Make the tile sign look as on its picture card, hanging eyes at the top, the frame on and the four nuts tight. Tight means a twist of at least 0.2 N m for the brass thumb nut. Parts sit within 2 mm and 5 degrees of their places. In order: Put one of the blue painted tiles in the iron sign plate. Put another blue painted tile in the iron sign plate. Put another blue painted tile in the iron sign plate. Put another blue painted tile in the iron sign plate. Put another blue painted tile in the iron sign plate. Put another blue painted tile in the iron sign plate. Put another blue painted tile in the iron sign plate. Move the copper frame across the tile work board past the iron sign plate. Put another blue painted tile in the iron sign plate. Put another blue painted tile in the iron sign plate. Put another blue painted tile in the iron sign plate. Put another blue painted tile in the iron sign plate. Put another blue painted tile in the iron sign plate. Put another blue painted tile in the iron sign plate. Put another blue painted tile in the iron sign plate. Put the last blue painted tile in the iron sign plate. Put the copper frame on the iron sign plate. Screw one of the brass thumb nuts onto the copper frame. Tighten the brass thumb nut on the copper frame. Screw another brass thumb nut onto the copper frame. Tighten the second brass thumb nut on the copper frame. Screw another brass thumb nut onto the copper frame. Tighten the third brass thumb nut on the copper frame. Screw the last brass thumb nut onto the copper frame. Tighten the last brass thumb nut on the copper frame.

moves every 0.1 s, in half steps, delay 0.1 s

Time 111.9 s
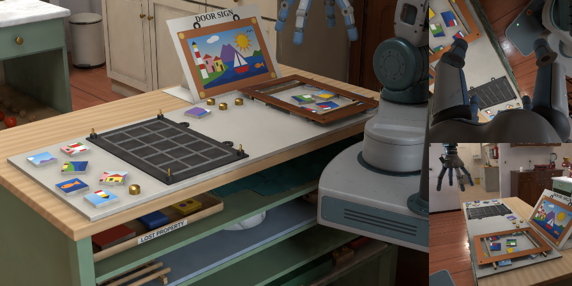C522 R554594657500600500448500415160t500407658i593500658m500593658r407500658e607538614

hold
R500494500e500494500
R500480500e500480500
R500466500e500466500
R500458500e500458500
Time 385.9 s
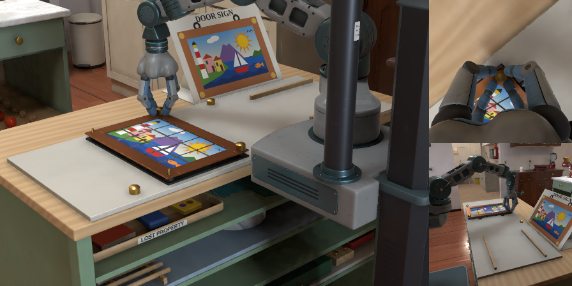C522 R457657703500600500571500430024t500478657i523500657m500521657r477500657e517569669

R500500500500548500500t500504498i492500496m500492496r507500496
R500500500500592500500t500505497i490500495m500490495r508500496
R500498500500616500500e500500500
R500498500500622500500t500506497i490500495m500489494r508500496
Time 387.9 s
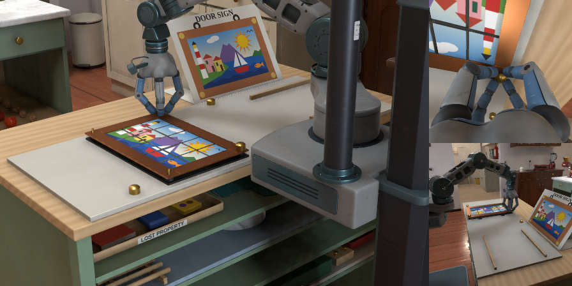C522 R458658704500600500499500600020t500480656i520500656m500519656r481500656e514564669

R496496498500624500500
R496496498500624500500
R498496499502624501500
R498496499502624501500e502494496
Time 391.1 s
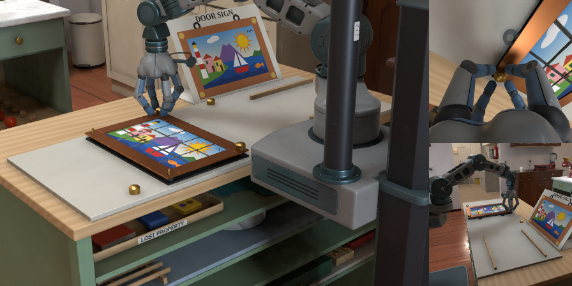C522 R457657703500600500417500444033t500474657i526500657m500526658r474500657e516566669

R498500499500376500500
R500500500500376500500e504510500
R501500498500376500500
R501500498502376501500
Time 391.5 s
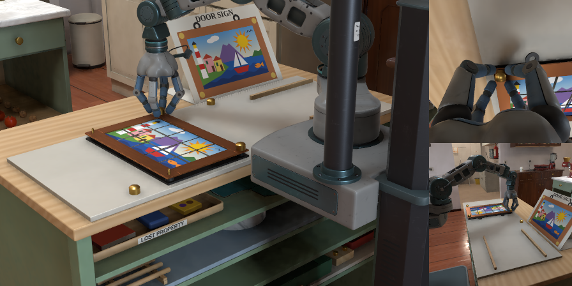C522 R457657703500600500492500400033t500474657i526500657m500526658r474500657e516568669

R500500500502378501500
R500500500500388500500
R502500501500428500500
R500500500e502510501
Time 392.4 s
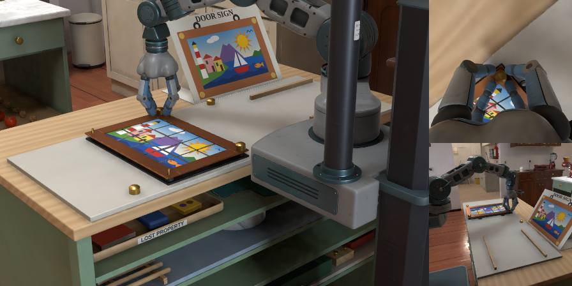C522 R457657703500600500571500430033t500474657i526500657m500526658r474500657e517569669

Rt500504500i495500500m500494500r505500500
R500500500500508500500i499500500m500499500r501500500
R500500500500548500500t500502499i495500498m500495498r504500498
R500500500500592500500t500505497i491500495m500491495r509500495
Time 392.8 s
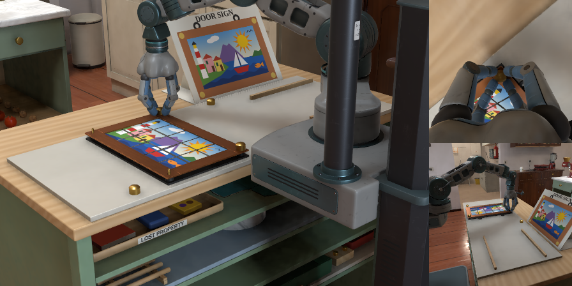C522 R458657703500600500570500428024t500478657i522500658m500521658r479500657e517569669

R498500499500616500500t500506497i489500495m500489495r510500495
R498498499500622500500t500506497i489500495m500489495r510500495
R500498500500624500500t500507497i488500494m500489494r511500495
R500498500500624500500i487500494m500488494r512500495e500498500
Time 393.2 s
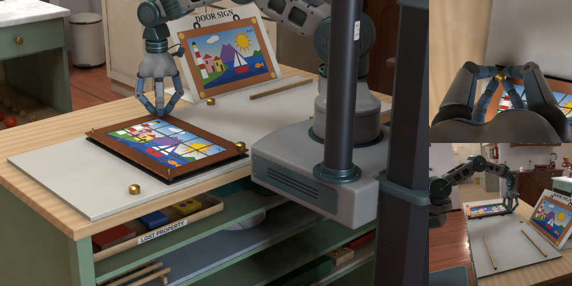C522 R457658703500600500502500400020t500479656i520500657m500519657r481500656e516568669

R500498500500624500500
R501498498500624500500
R501498498500624500500
R501498498500624500500e500500500
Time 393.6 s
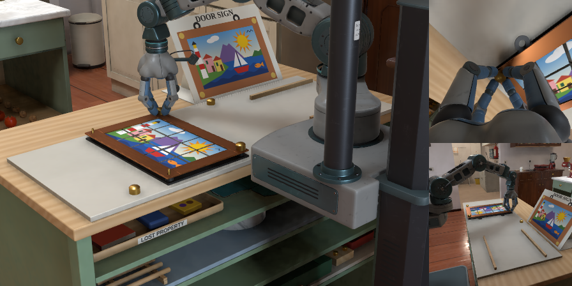C522 R457658703500600500423500436020t500479656i520500656m500519656r481500656e516567669

R501498498500624500500
R501498498499624502500
R501498498499624502500
R501498498498624499500
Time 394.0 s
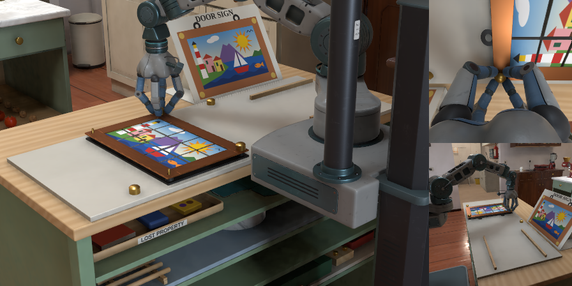C522 R457658704500600500402500520020t500480656i520500656m500519656r481500657e515566669

R501498498498624499500e497498501
R499498497500624500500
R499498497500624500500i488499494r513499493
R499498497500624500500
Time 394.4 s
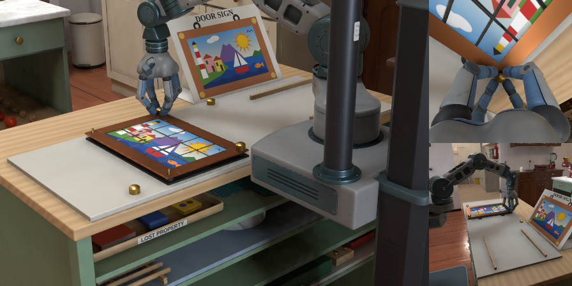C522 R458658704500600500455500589020t500480656i520500656m500519656r481500657e515565669

R499498497500624500500e498494499
R499498497500624500500
R499498497500624500500
R497498497502624501500e499498497
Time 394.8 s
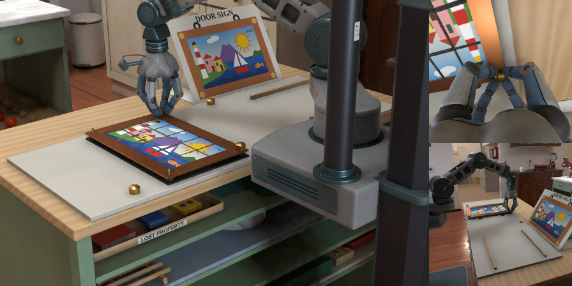C522 R458658704500600500542500591020t500480656i520500656m500519656r481500656e514563669

R497496497502624501500
R496496498501622503500
R496498498499622502500i487499494r512499494
R498496499500612500500
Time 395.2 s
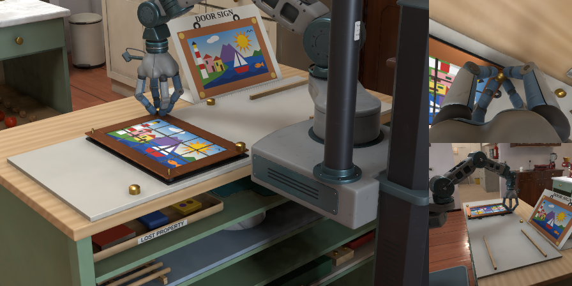C522 R458658703500600500597500524020t500480656i520500657m500519656r481500656e513562669

R498496499500572500500
hold
hold
R498498499500500500500
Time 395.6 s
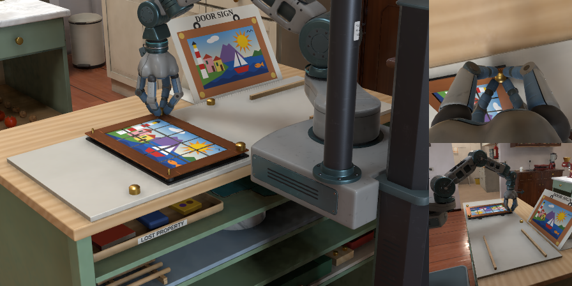C522 R458658703500600500596500471020t500480656i520500657m500519656r481500656e513561669

hold
Rt500503498i493499497m500494497r506499497
Rt500499500i501500500m500499500r499500500
R498496499500480500500t500498500i502500500m500502500r498500500
R498498499500446500500t500497500i503500500m500503500r497500500e504508500
R498498499500412500500
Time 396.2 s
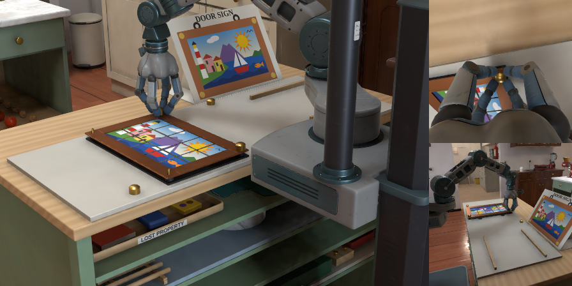C522 R458657703500600500597500476023t500479656i522500657m500521657r480500656e513561669

R502500501500390500500t500499500
R502500501500380500500
R500500500500378500500e506508500
R500500500500376500500
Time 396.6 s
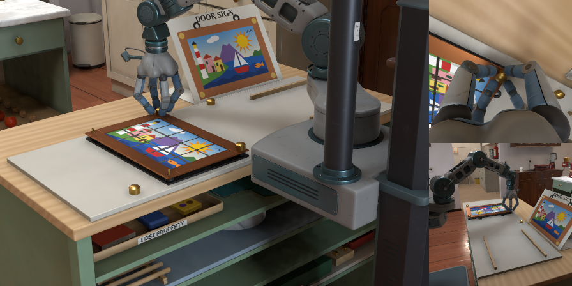C522 R458657703500600500588500547027t500477656i524500657m500523657r478500656e513562669

R502500501500376500500
R500500500500376500500i501500500m500501500r499500500
R500500500500376500500e504510502
R500500500500376500500
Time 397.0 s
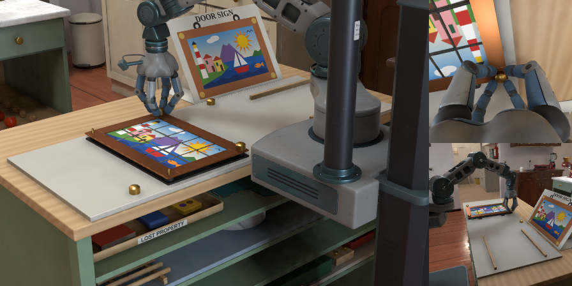C522 R457657703500600500518500598027t500477656i524500657m500523657r477500656e514563669

R500500500500376500500
R500500500500382500500t500498501i501500500m500501500r498500500
R500500500501396498500e500510500
R500500500501424498500m500501500r498500501
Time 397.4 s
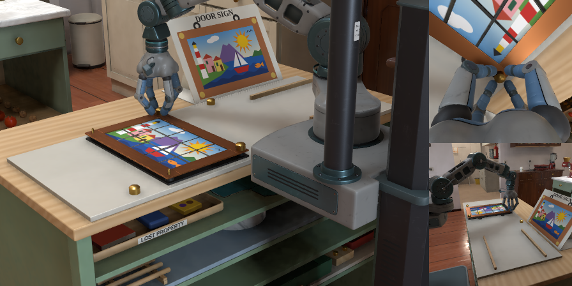C522 R457657703500600500436500576028t500477656i525500657m500524657r476500656e515564669

R500500500500462500500t500499501
Ri501500501m500501501
Rt500499500m500501500
Rt500499500
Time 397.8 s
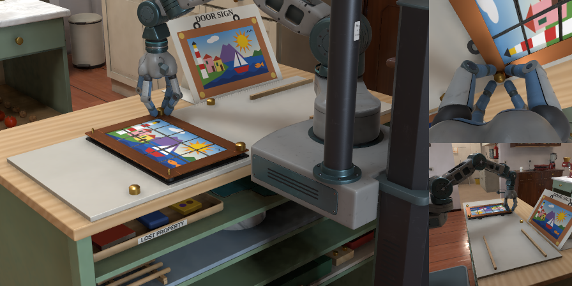C522 R457657703500600500413500550031t500475657i525500657m500525657r474500657e515565669

Rt500505500i495500500m500495500r505500500
Rt500505500i494500500m500496500
Rt500505500i494500500m500496500r505500500
Rt500505500i494500500m500495500r505500500
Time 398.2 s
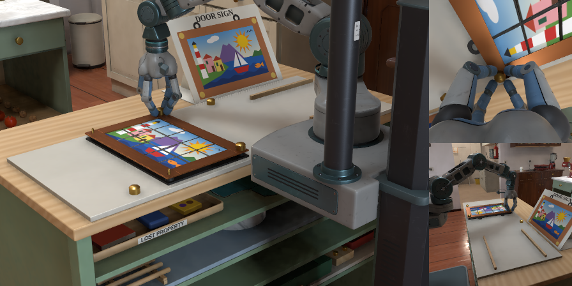C522 R457657704500600500413500550025t500478657i522500658m500522657r478500658e515565669

R500500500500508500500t500501500r500500499
R500500500500542500500t500503498i495500497m500496498r506500497
R500500500500580500500t500509495i486500492m500487493r515500492
R500500500500608500500t500512494i482500490m500483491r520500491
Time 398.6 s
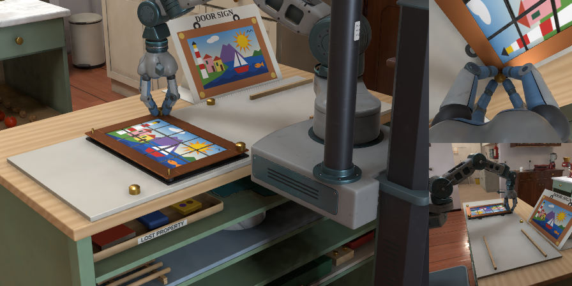C522 R457657704500600500425500566021t500480657i519500658m500520658r479500657e515565669

R500498500500620500500t500514493i479500488m500479488r522500488e498496499
R500498500500624500500t500516492i476500486m500476486r526500486
R500498500500624500500i474500485m500475485r527500485
R501498498500624500500t500511494i482500490m500482490r519500490
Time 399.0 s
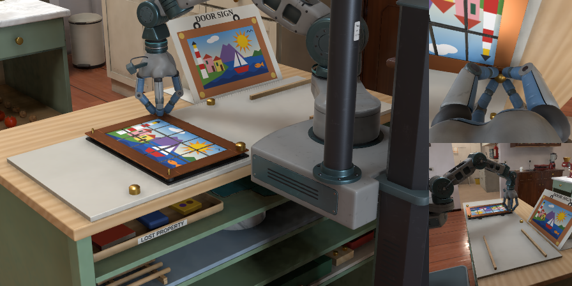C522 R457658704500600500501500600018t500482656i518500657m500519657r480500657e514564669

R501498498499624502500t500512494i480500489m500480489r521500489e502494501
R501498498500618500500t500514493i477500487m500477487r524500487
R503498499500604500500t500515492i474500484m500473484r527500484
R502498501500566500500
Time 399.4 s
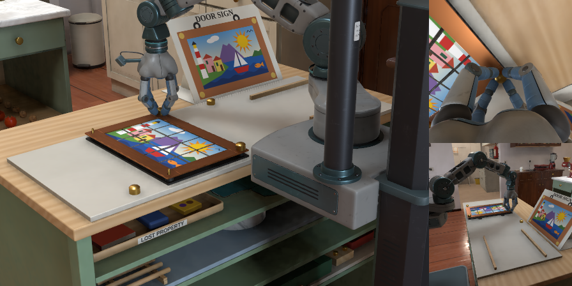C522 R457658704500600500575500566018t500483656i517500657m500521657r480500657e513563669

R503498497500528500500t500513493i475500485m500472483
hold
hold
R503498499500518500500
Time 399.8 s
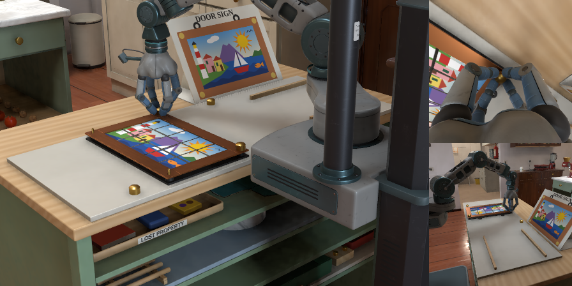C522 R457658704500600500587500550018t500483656i517500657m500520657r480500657e513562669

R503498499500534500500e502502501
R502498496500540500500
R503498497500542500500i475501485m499473484r527501484
R503498497500542500500
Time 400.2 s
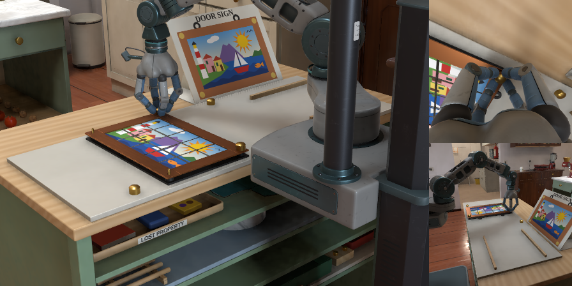C522 R457658704499600500595500531018t500483656i517500657m500520657r480500657e513562669

R502498496500542500500i475501485m499473484r527501484
R500498496500542500500i475501485m499474484r527501484
R500498496498538499500i475501485m499473484r527501484
R500498496500526500500i475501484m499473484r527501484
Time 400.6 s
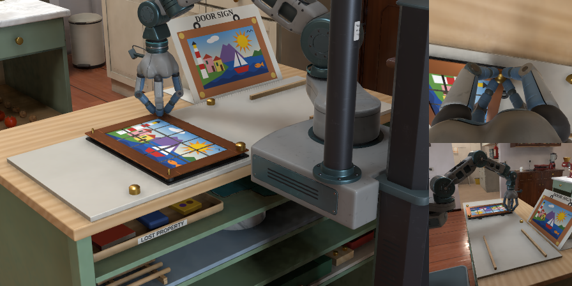C522 R458658704499600500600501503018t500482656i518500657m500520657r480500657e513562669

Ri474502484m499474484r527502484
Ri475502484m499474484r527502484
Ri475502484m499474484r527502484
Ri475502485m499473484r527502484
Rt500507497i487501493m499486493r514501493
Rt500501500i499500500m500499500r499500500
Rt500498500i502500500m500502500r498500500
Rt500496500i504500500m500504500r496500500
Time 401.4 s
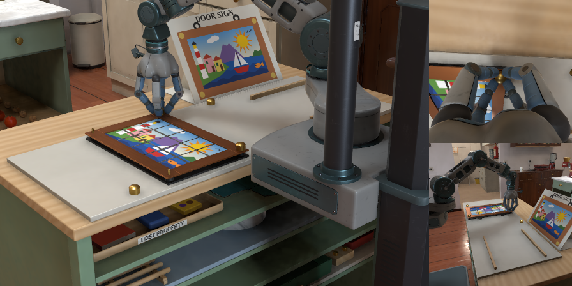C522 R457657704499600500600501496020t500482656i519500657m500521657r480500657e513561669

Rt500490500i511500499m500508499r491500500
Rt500490501i511500499m500510500
Rm500506500
Ri503500500
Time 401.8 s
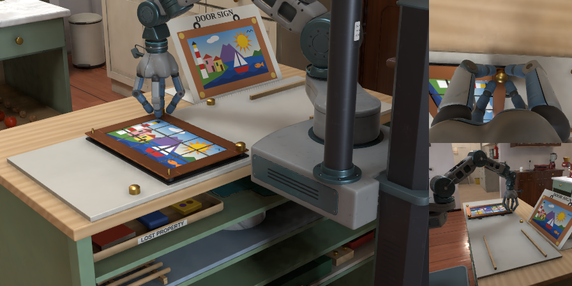C522 R457657703499600500600501495036t500473657i528500657m500528657r472500657e513561669

R502492501
R502482501
R504470502500496500500
R507460505498488499500
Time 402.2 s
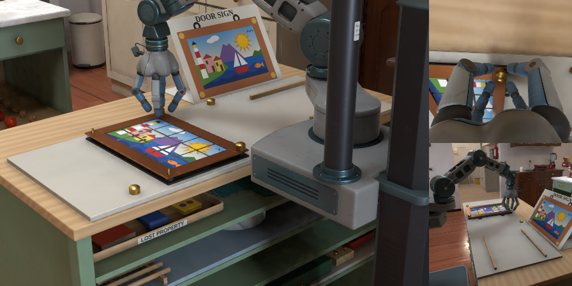C522 R458656703499600500600501495042t500470657i531500657m500531657r470500657e513560669

R512464514500474500500e516494504
R521480522501458498500
R532496528501438498500
R539500536500420500500
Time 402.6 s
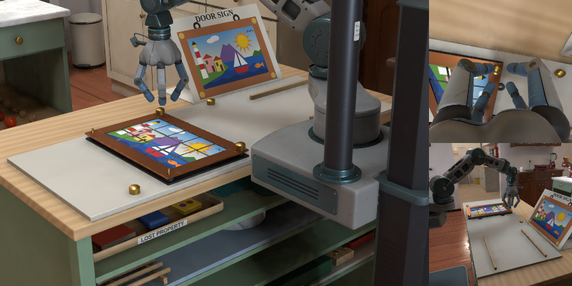C522 R460649706500600500599500513042t500470657i531500657m500531657r470500657e517558669

R547500543500408500500
R552500547500400500500
R551500549500396500500e536510523
R551500549498394499500e536512523
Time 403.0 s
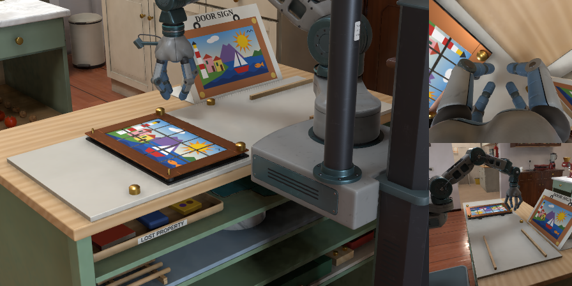C522 R470649714500600500572500570042t500470657i531500657m500531657r470500657e523558673

R553500550500394500500e536514523
R553500550500394500500
R552500547500396500500
R550500547500402500500
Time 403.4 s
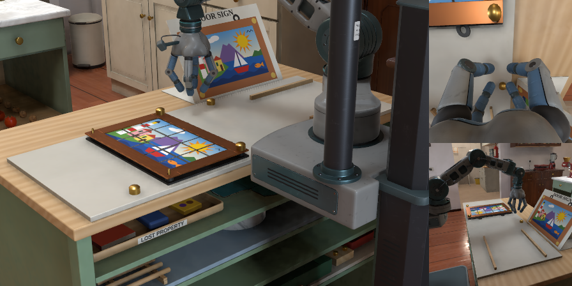C522 R480649725500600500503500600042t500470657i531500657m500531657r470500657e530561678

R542506539501412498500
R535512532501428498500
R525522523500446500500
R519528517500466500500
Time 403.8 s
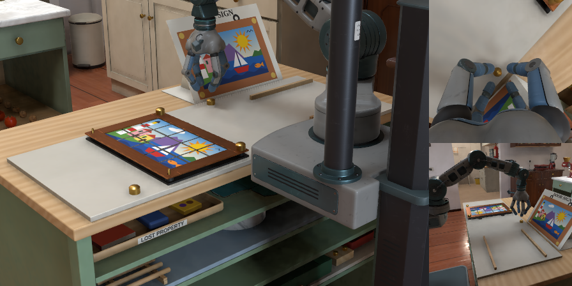C522 R489650733500600500443500582042t500470657i531500657m500531657r470500657e535562682

R511524509500482500500
hold
hold
hold
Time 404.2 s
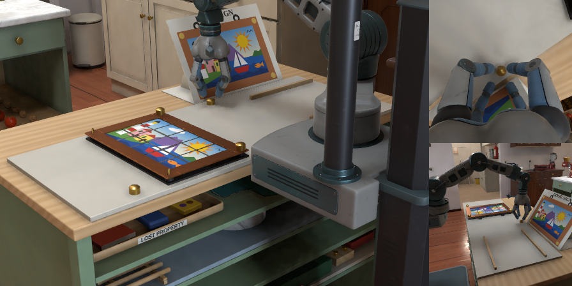C522 R492655735500600499430500571042t500470657i531500657m500531657r470500657e536565684

hold
R497520501
R497538503
R497540501
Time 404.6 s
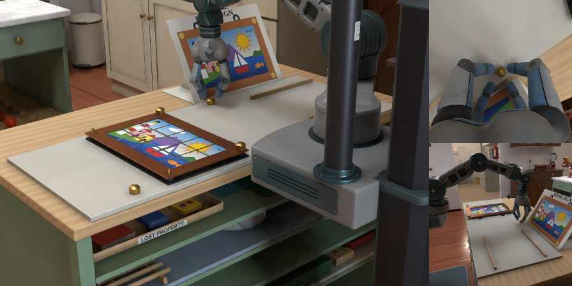C522 R492657735500600499430501572042t500470657i531500657m500531657r470500657e535565684

R500528500e498516504
R500514500e502512501
hold
hold
